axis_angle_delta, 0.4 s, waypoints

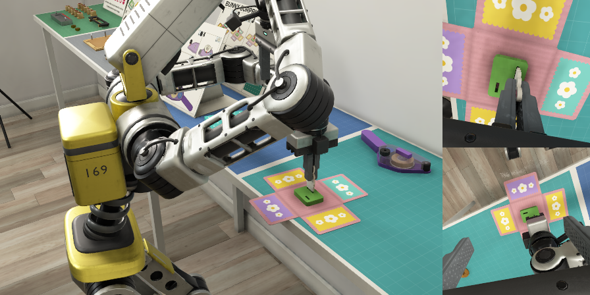R 313 -135 323, 0 0 -100, 0 100 0, 110. L 419 -94 59, 0 1 -100, 100 8 0, 4. Base. Camera -92 -1053 713, 26 84 -47, 95 -32 -5

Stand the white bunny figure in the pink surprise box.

left position: 0.0 -0.1 -0.2; gripper: 0.4
base: 0.0 0.0 0.0
